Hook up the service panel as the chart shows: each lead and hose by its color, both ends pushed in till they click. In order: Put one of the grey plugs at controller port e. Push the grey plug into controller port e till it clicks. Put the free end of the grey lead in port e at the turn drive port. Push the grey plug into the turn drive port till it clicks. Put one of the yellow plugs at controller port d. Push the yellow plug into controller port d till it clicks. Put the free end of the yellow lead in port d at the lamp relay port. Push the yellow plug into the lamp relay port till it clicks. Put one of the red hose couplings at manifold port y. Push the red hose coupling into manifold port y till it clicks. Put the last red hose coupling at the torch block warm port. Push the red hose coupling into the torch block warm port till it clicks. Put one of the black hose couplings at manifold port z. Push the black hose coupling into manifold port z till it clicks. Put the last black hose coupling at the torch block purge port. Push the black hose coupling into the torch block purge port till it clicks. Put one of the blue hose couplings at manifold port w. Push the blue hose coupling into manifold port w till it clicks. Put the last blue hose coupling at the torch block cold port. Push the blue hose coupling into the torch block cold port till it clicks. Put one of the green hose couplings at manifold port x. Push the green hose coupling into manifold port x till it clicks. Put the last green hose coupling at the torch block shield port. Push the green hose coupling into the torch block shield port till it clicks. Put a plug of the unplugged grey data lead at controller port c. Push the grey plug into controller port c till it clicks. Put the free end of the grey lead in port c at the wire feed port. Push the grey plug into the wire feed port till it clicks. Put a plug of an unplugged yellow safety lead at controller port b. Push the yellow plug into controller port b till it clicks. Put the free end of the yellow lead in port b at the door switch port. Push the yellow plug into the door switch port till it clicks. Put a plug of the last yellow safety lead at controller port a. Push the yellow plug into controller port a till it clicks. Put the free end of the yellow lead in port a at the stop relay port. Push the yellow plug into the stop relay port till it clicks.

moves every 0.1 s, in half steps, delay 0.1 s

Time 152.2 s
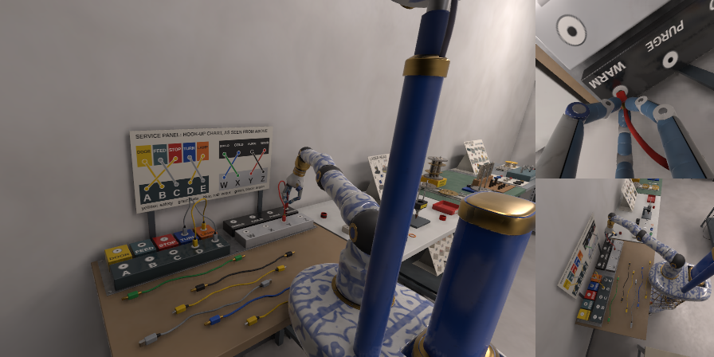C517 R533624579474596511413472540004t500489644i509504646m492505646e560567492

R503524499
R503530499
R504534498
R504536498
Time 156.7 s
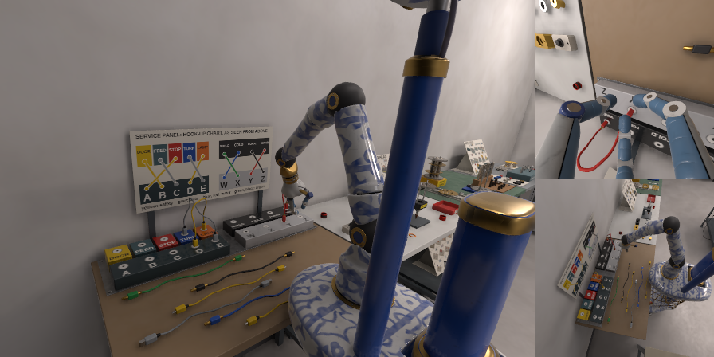C517 R534610512535586537410542486027t500479647i519511647m481511647e547501440

R434562393501476452500
R436560395498478453500e398552504
R440560400498478453500
R454560421496482459500
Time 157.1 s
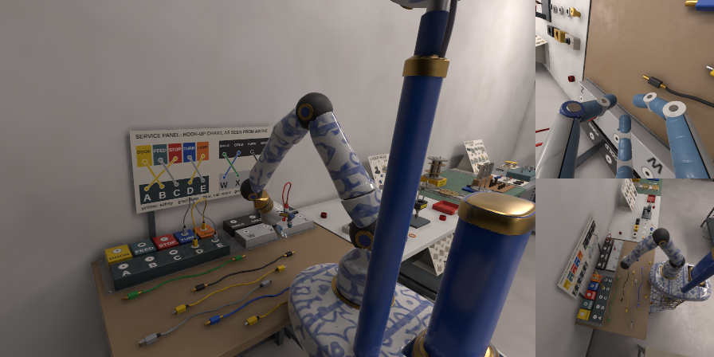C517 R521623490555570545434570472027t500479647i519511647m481511647e525511440

R470558441496486463500
R488544468497492476500
R499528490497496486500
R504514498
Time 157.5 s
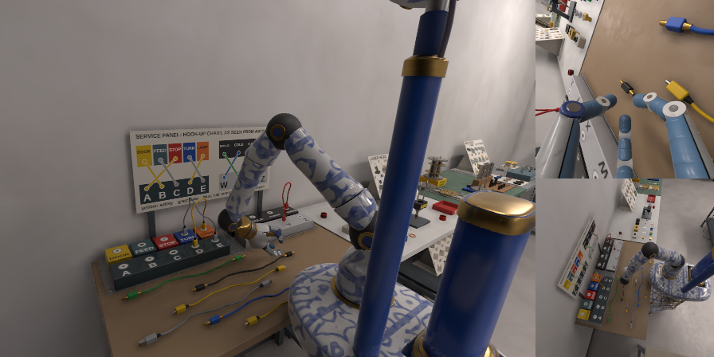C517 R517632482565559548452581466027t500479647i519511647m481511647e512523440

hold
R500500500
hold
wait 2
R506504506500498500500
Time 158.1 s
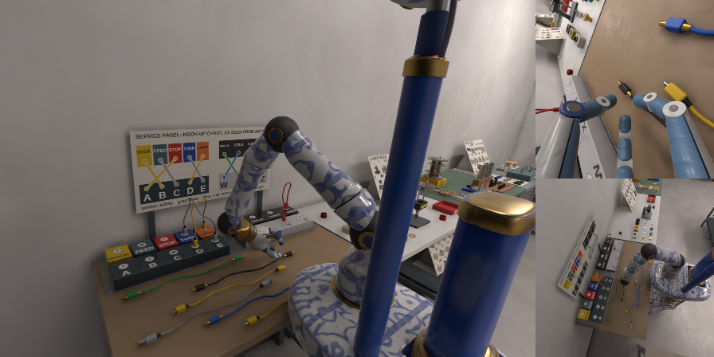C517 R517633482565559548452581466027t500479647i519511647m481511647e512524440

R514510512
R523518520500498500500
R530524527500496500500
R530526527
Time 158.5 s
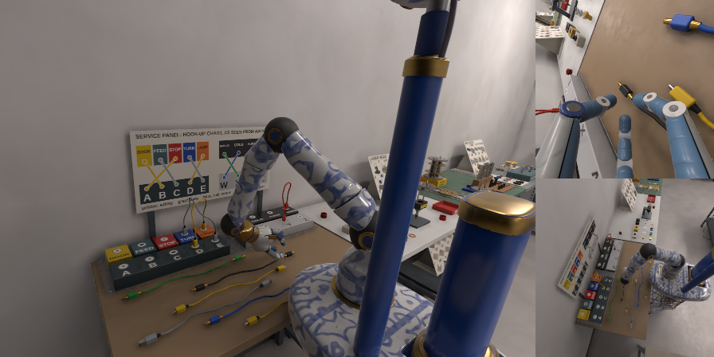C517 R521636485564559549453581465027t500479647i519511647m481511647e511525442

R527524525500498500500
R521522519
R517518514
R513512509
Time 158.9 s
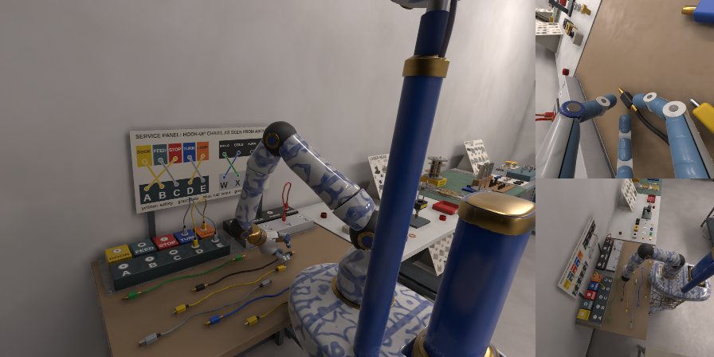C517 R526641490564559549453581464027t500479647i519511647m481511647e511528445

R508508506
hold
hold
hold
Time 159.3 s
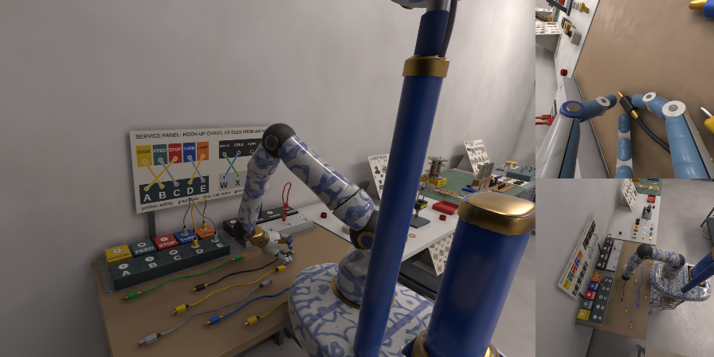C517 R527642491564559550453581464025t500479647i518509646m482510646e510529446

R500502500t500506500i496499501m504499501
R500504500i496499500
Rt500506499i495499500m504499500
R500504500t500506500i495499500m505498500
Rt500505500i495499500m505499500
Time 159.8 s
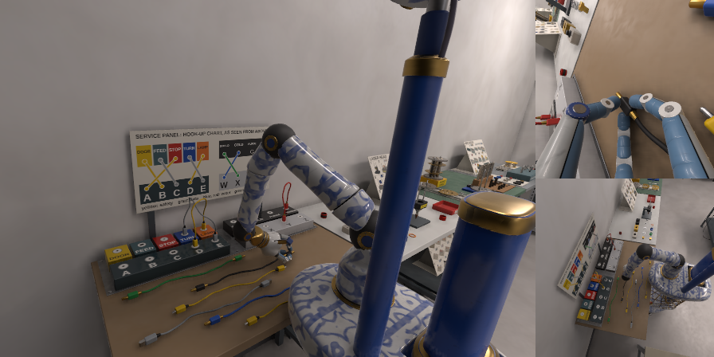C517 R527643491564559550453581464014t500486647i514506647m485506647e510529446

R502504501t500505500i500502500m501502500
R502502501t500506500
Rt500503498i495500498m506500498
Rt500506496i489496495m511496495
Rt500509494i483492492m517492492
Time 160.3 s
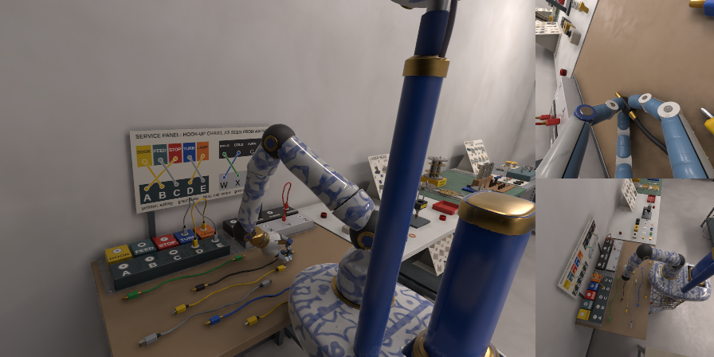C517 R527643491564559550453581464010t500490647i514506646m486506647e510530446

Rt500511494m517493491
hold
Ri484494492
R498490499499500502500
R499478497498500506500t500510495
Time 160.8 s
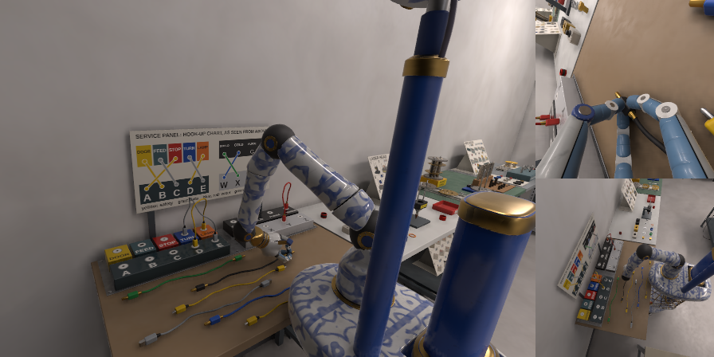C517 R527642491564559549453581464008t500492646i513505646m487505646e511529446

R508464503497502512500
R521452512496502521500
R552448527492506531500t500508496i483494491
R580448542489508541500
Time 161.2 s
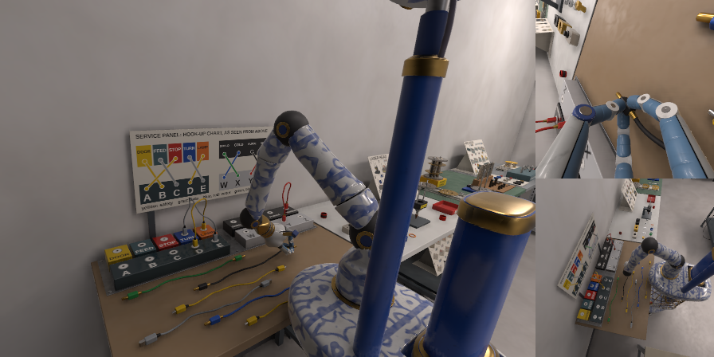C517 R533633494555570546441571462007t500492645i513505647m487505646e524515445

R603452552487510549500
R608456555484512549500
R596462562484512549500
R583466567485512548500
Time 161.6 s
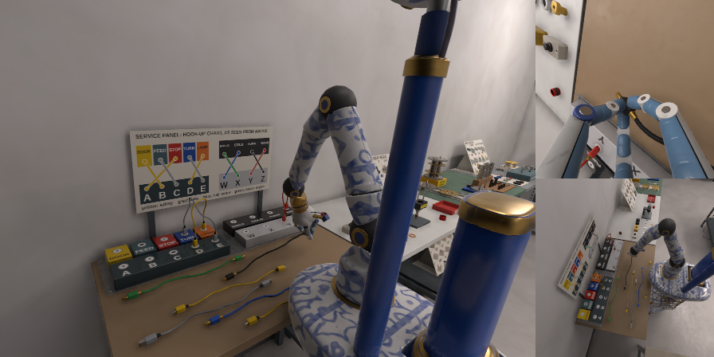C517 R554625505528590533416540462007t500492645i513505647m487505646e553501443

R554472582483512547500
R524480598481514547500
R498486611477514552500
R476490623474514557500
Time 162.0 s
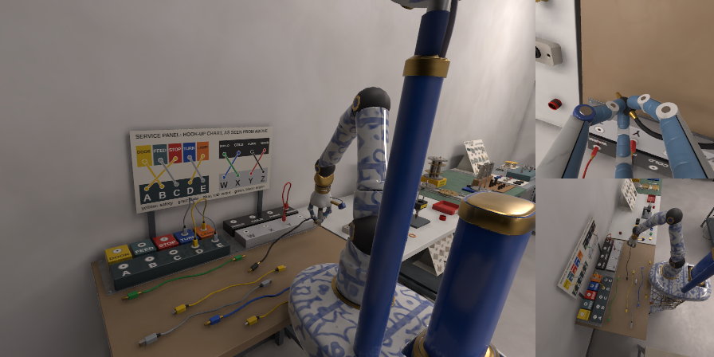C517 R560620525497598518405503469007t500492645i513505647m487505646e576505454

R465494628470516559500
R461498630468516558500t500507496i483494491m517494491
R466504616470514552500
R473516590473512544500
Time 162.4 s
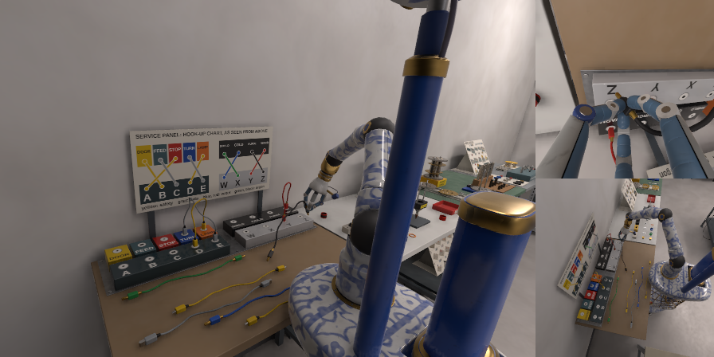C517 R553619551460592500410460484007t500492645i513505647m487505646e590531477

R479524556481508533500
R488526526488504521500
R493520507493502510500
hold
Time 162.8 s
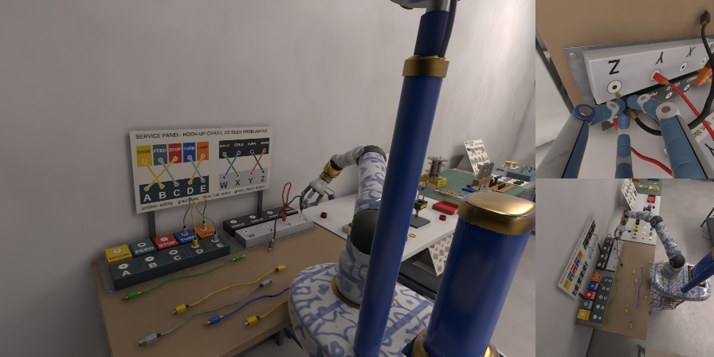C517 R550623559445583492417444493007t500492645i513505647m487505646e590549486

R497504498i482495490m517495491
hold
hold
hold
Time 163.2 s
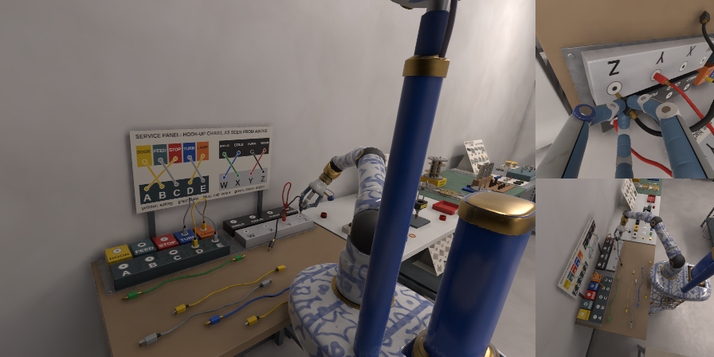C517 R550623559445583492417444493007t500492645i513505647m487506646e590549486

hold
R498500499
hold
hold
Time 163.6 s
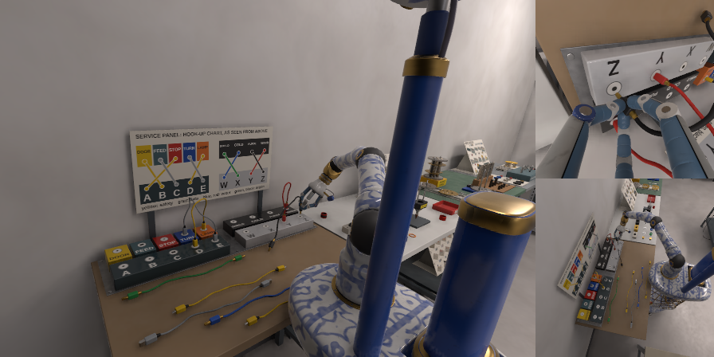C517 R550623559445583492417444493007t500492645i513505647m487506646e590549486

hold
hold
R500506500495500504500
R502514501491500506500t500506497i481496490m518495491
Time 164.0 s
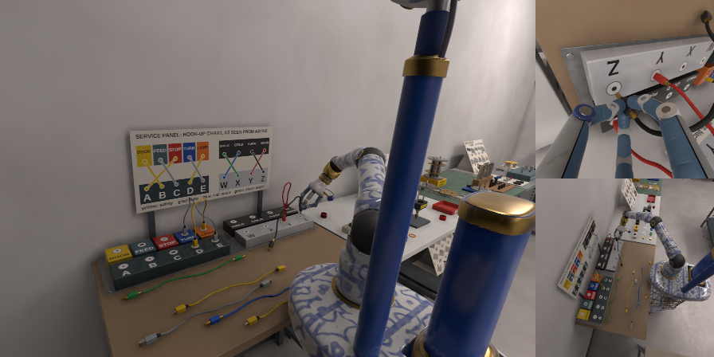C517 R550624559444582491418443494007t500492645i513505647m487506646e590550487

R502516501
R500514500
R501512498499500502500
R500512500
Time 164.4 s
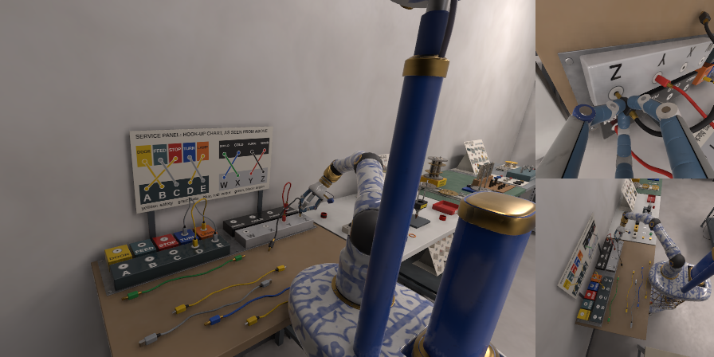C517 R550627559442581489419441495007t500492645i513506647m487506647e590554488

R500510500
R500510500
R500510500t500505498
hold
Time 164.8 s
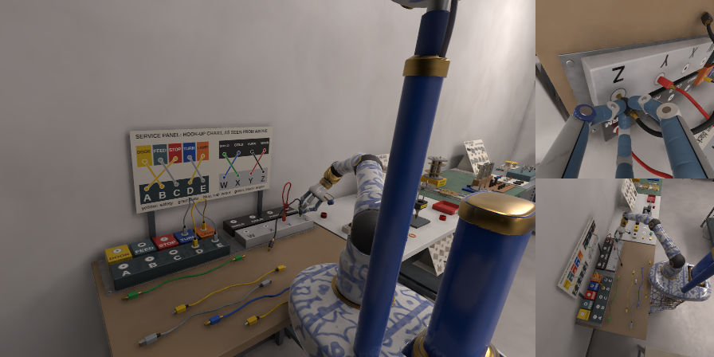C517 R550628559442581489419441495007t500493645i513507647m488507647e590556488

Rt500504498
hold
Ri480494489
hold
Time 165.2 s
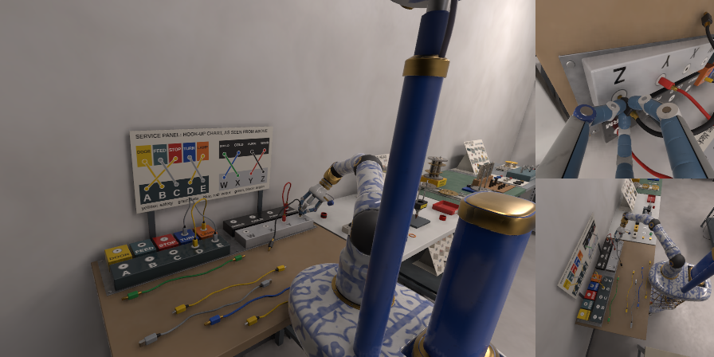C517 R550629559442581489419441495007t500493645i513507647m488507647e590556488

hold
Rt500504498m518494490
hold
hold
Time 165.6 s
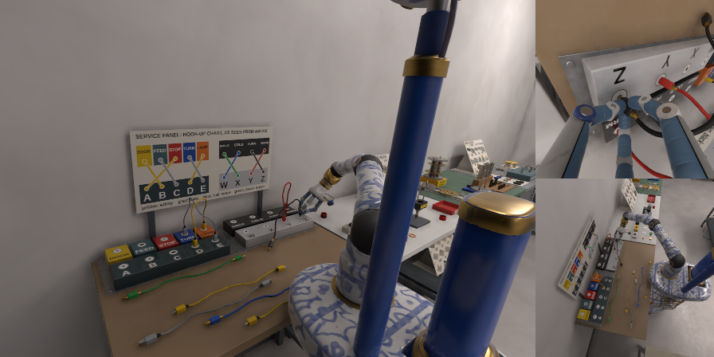C517 R550629559442581489419441495008t500493645i513507647m487507647e590556488

hold
hold
Rt500502499i490497495m510497496
R500498500501500498500t500501500i499500500m501500500
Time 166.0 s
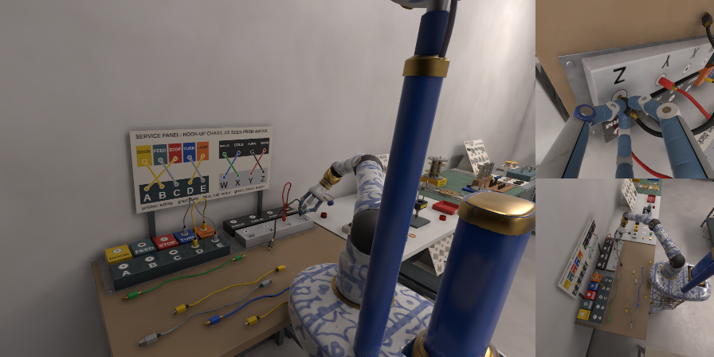C517 R550629559442581489419441495008t500493645i513507647m487507647e590556488

R497494501503500488500t500499500i501500500m499500500
R496488499506502477500t500498500i501501500m499501500
R492484497507504471500t500497499i501501499m499501499
R492484497508504469500t500497499i501502499m498502499
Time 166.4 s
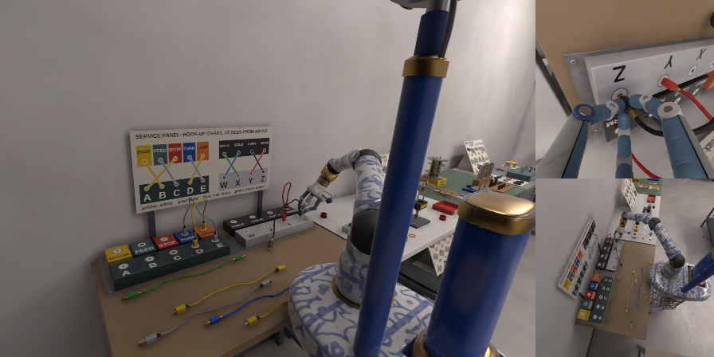C517 R549627559454588493412453495012t500491645i515507647m485508647e586547487

R491484499508502467500t500492501i504504500m496503500
R489484498508502469500t500492502i503503500m497502500
R494490498506502480500t500494501i501501500m499501500
Ri499499500
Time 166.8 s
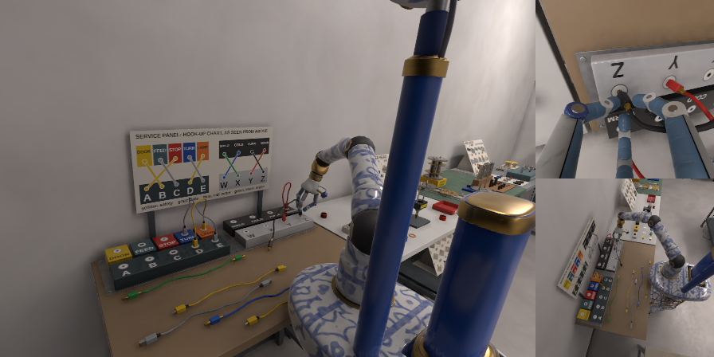C517 R548624559472596498404472494023t500483646i518510647m483510647e578538484

Rt500498500
hold
R498498499t500502501i497499500m503499500
Rt500504500i495498500m504498500
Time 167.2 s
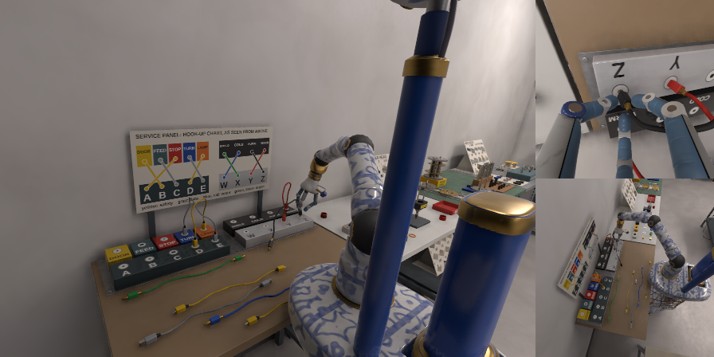C517 R548624559473596498404473494022t500481647i517509647m483510647e578538484

Rt500505500i495497500m504497500
Rt500505500i495497500m504497500
Rt500505500i495497500m505497500
Rt500505500i499499499m505497500
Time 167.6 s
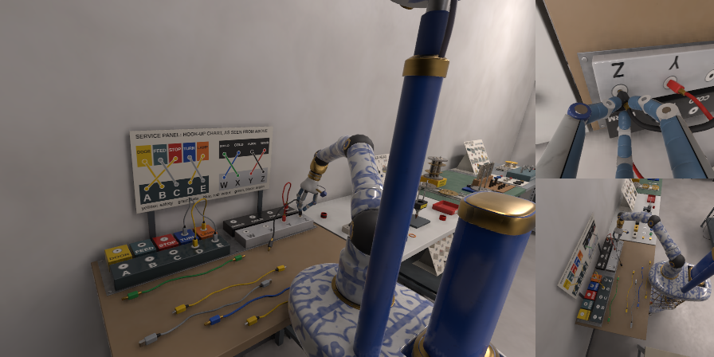C517 R548624559473596498404473494010t500488647i511507647m488507647e578538484

Rt500505500i500500499m505497500
Rt500501500i497498499m502499499
Rt500507496i488493495m509495494
Rt500511493i482490490m515491490
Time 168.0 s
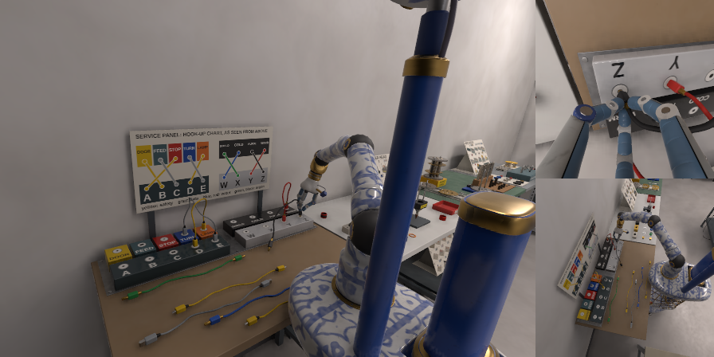C517 R548624559473596498404473494006t500491647i511506647m490505647e578538484

R500502500t500509495i485492492m513493492
R502508501t500502499i491495495m509497496
R504514501
R504520501
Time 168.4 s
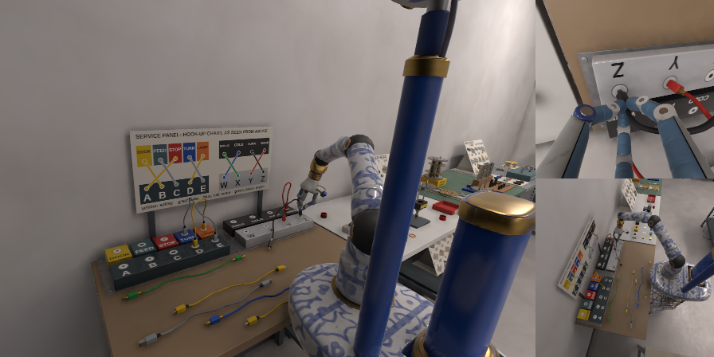C517 R548624559473596499404473494003t500494645i510505647m490504647e578538484

R504524501
R504528501
R507532500
R507532500
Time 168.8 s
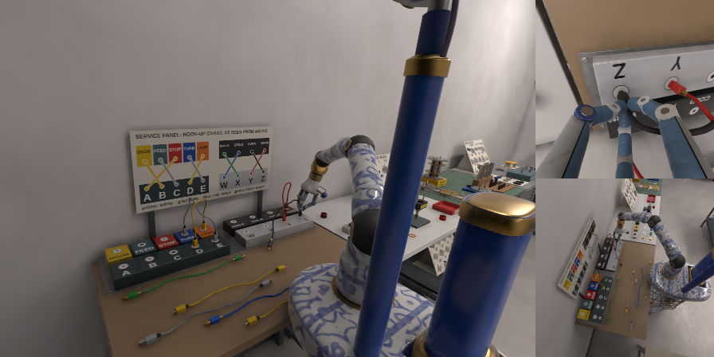C517 R549626559472596499404472494003t500495644i511506647m490506647e579539484

R506526499m508495496
R504528501
R506528502
R505528503
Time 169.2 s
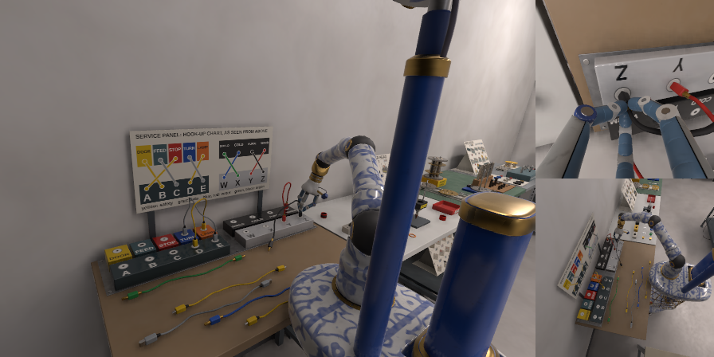C517 R549626559471596499404471494004t500495644i511508647m491507647e579540485

hold
hold
R503518502t500499500i491493496m506494496
R503510502t500492502i498497498m499498498
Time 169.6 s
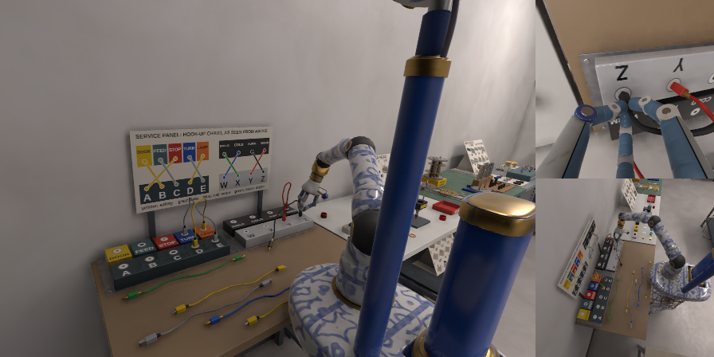C517 R549626559471596499404471494004t500495644i511508647m491507647e579540485

R503508502t500484503i506502500m492503500
R503506502t500483502i509503500m490505500
R502502501t500489501i510503500m491505501
R501494498i505502500
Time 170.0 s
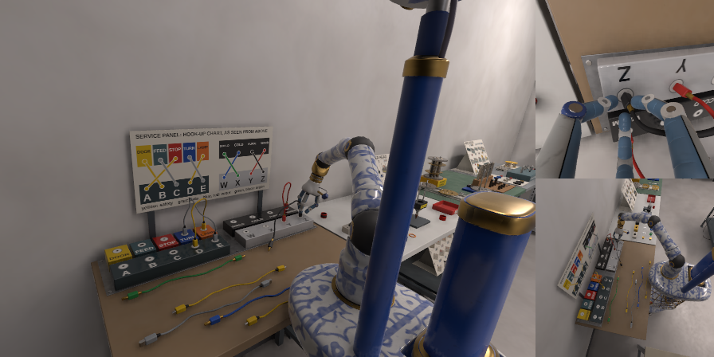C517 R550627559473596498404473494027t500478647i519511647m482511646e579540485

R507484500500502500500
R514472500497504501500
R520456492493510500500
R518448476488518499500
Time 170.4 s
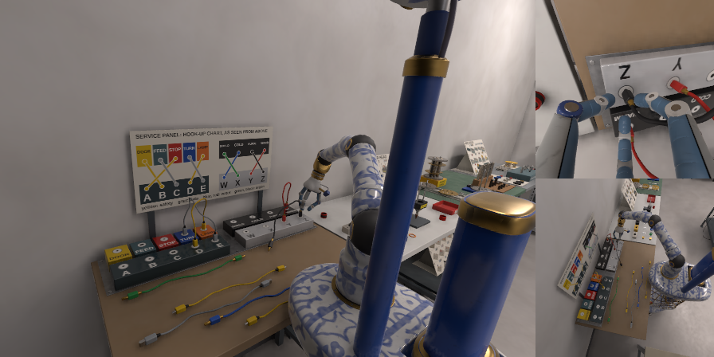C517 R553621559473596497404473499031t500476647i520512647m480512647e580537483

R502458453482532502500
R483472431474542502500
R467486416468550501500
R457494406464554500500
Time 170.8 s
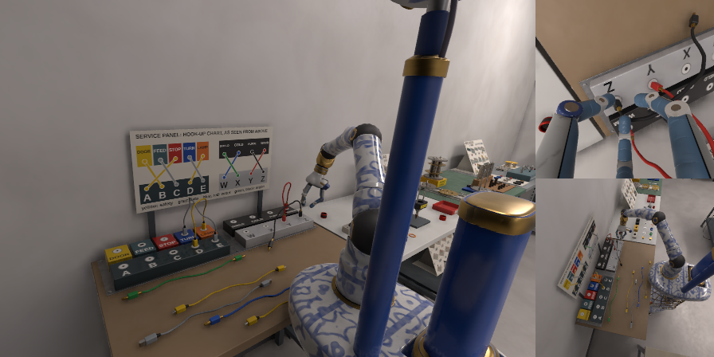C517 R550614545470595490409474532031t500476647i520512647m480512647e580526476

R450500409462554499500
R442504413462554496500
R435506421461554493500
R431510427460552492500
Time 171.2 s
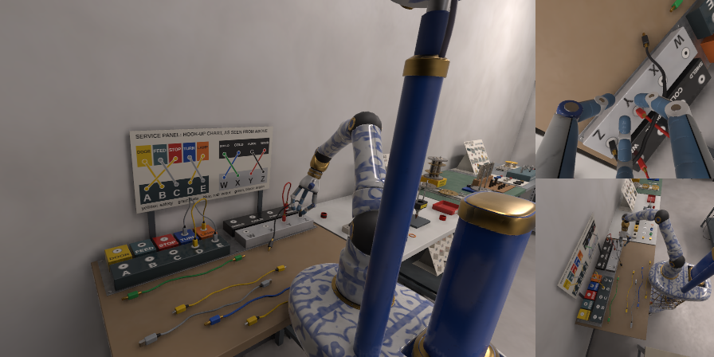C517 R537615526465591478430491571031t500476647i520512647m480512647e574518470

R431516435462548492500
R436524441467544492500
R450534452473534494500
R465544467482524495500
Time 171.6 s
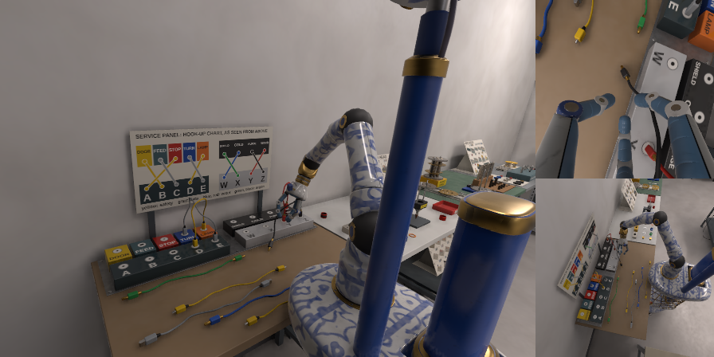C517 R524620513462587468457514589031t500476647i520512647m480512647e567518470

R479542481489514498500
R489530491
R498516496
R501506498500500500500
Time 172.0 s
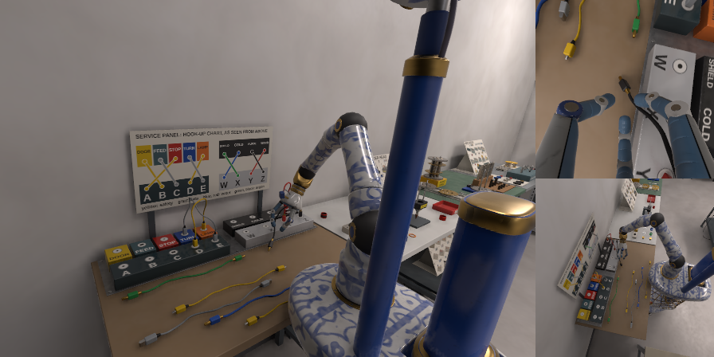C517 R521626510461586467463518591031t500476647i520512647m480512647e566521473

R500500500
hold
R498500499
R497508493499502502500
R494516487498504503500
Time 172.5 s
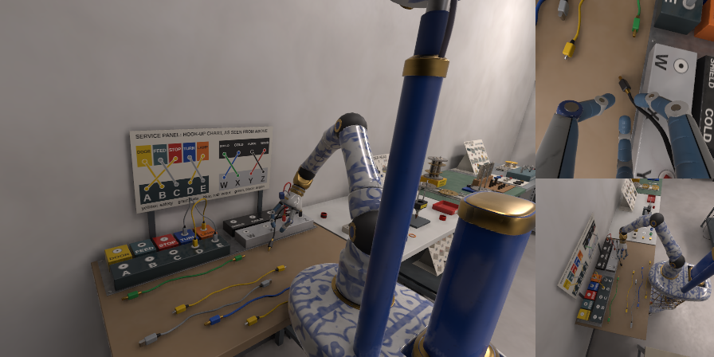C517 R520627510461586467463519591031t500476647i520512647m480512647e566521473

R493528478496508507500
R489538473492510509500
R485540476493508507500
R482536483497504505500
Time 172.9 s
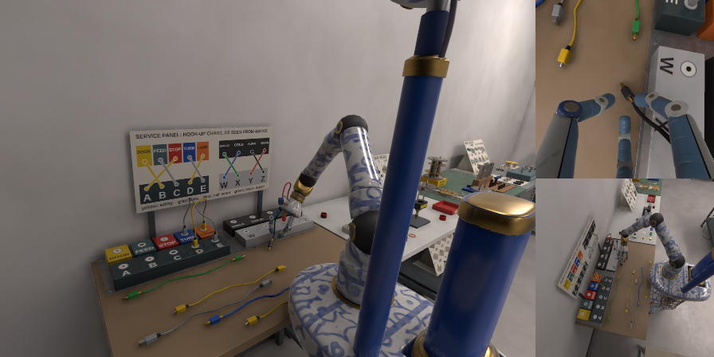C517 R518634505455582465468521592031t500476647i520512647m480512647e568524476

R484530492
R486524500
R487516501
R493510500
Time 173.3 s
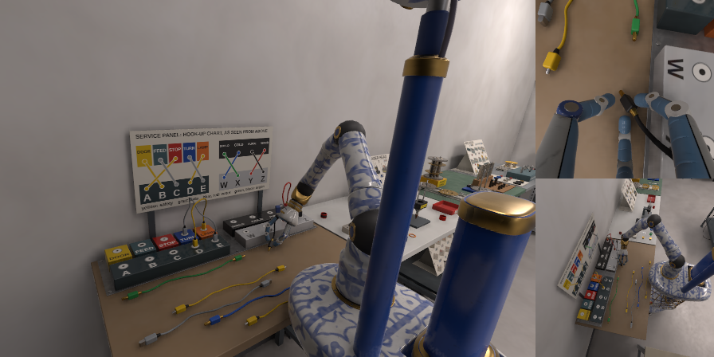C517 R514640504453581465468522592031t500476647i520512647m480512647e567528478

R497506501
hold
hold
hold
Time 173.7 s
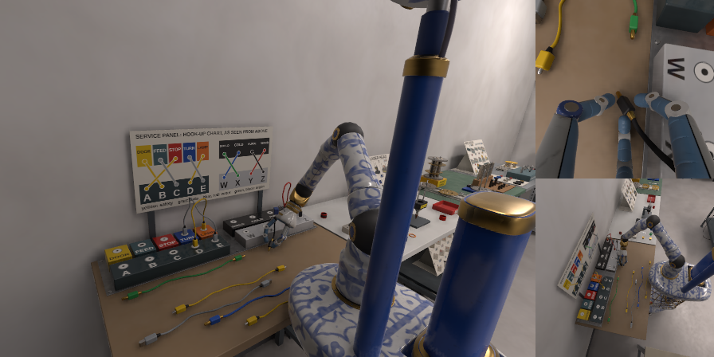C517 R514641504453581465468521592030t500476647i520512647m480511646e566528479

Rt500506500i496498500m504498500
R498500499
Rt500506500i496497500m504498500
Rt500506500i496497500m504498500
Rt500506500i496497500m504498500
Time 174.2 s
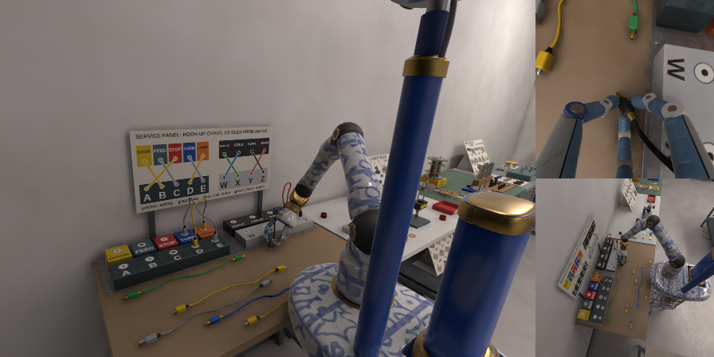C517 R514641504453581465468521592019t500484647i516509647m485509647e566528479

Rt500506500i495498500m504498500
Rt500500499i499500500m505497500
Rt500503498i495497497m504498498
Rt500507497i491495495m507496496
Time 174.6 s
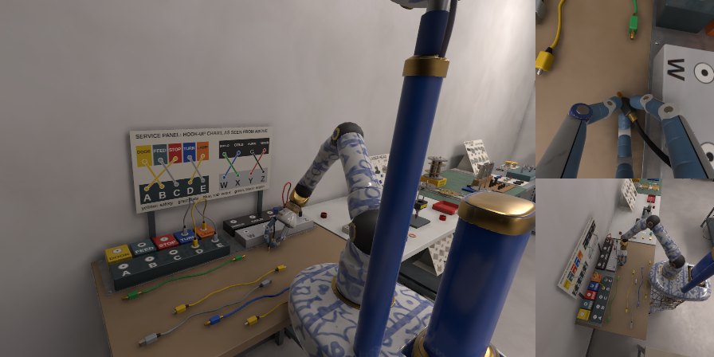C517 R514641504453581465468521592014t500487647i515508647m487507647e566528479

Rt500508496i489494494m508496494
Rt500505498i491496496m507497496
R499500502
hold
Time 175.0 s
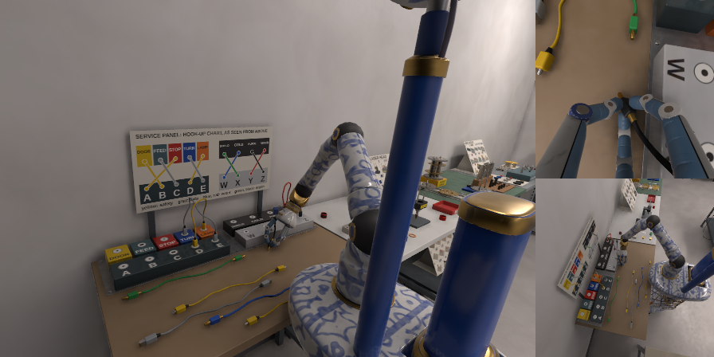C517 R513641504453581465468521592012t500488646i514507646m487507646e566529479

hold
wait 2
R500490500500502500500t500507497i489495495m510496496
R502476501501502498500i488494494m510496495
R499460504502502497500
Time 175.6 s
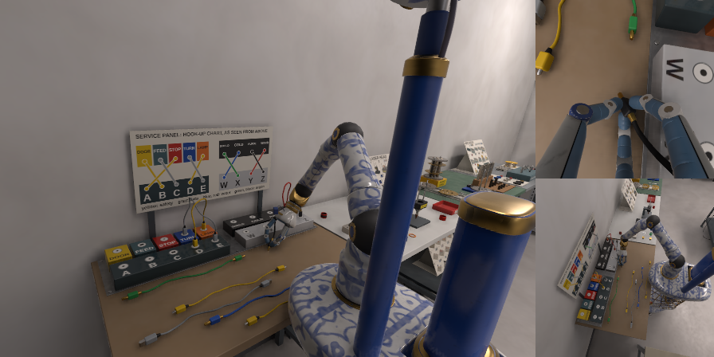C517 R513639504453581465469521593012t500489646i514507646m487507646e566527477

R496446509504504493500m510496495
R477440521510510485500
R457442536517514478500
R447450561526520469500
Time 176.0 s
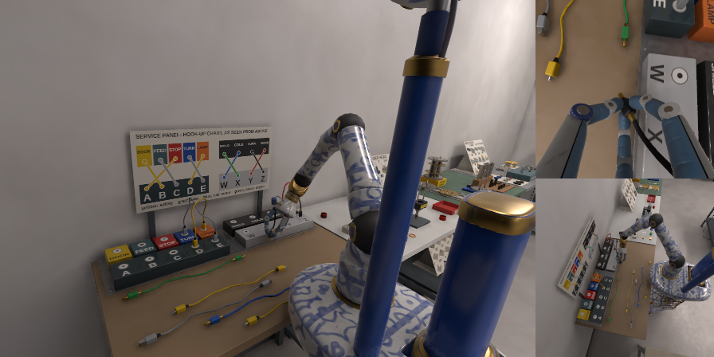C517 R510628508458587473476518595011t500489646i514507646m488507646e560518469

R452458583532526463500t500508496i487494493m512495494
R473466602534530463500t500509495i485493492m513494493
R497474616538532465500t500510495i484492491m515494492
R516480624541532467500
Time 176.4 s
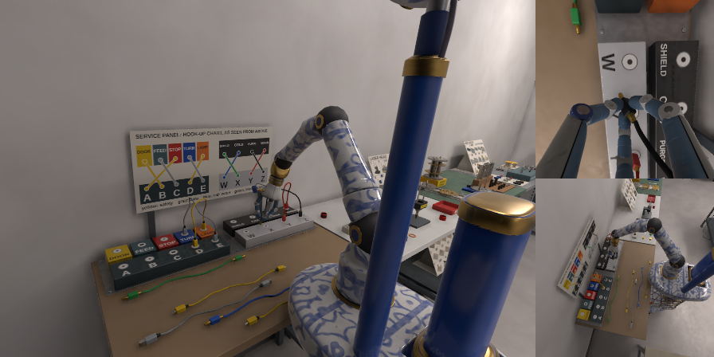C517 R504620528480598500498499600011t500489646i514507646m488507646e543518464

R522484623543530468500
R520490617542528473500i483492491
R519502604540524476500
R517520576531518482500
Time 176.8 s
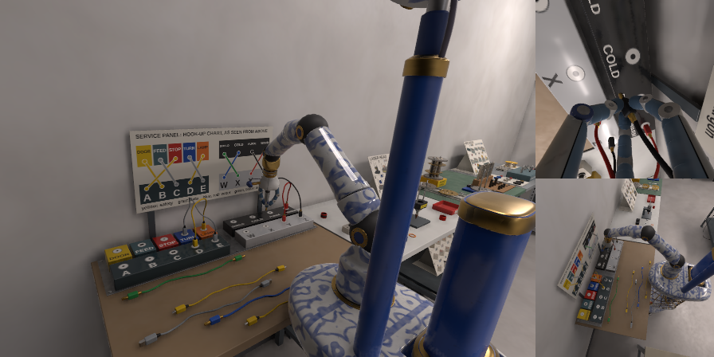C517 R509617554504595530516470594010t500490646i514507646m488507646e531527465

R511534548521512490500
R508534524512506493500
R507528512
R502516504503500499500t500507496i485494492m513495493
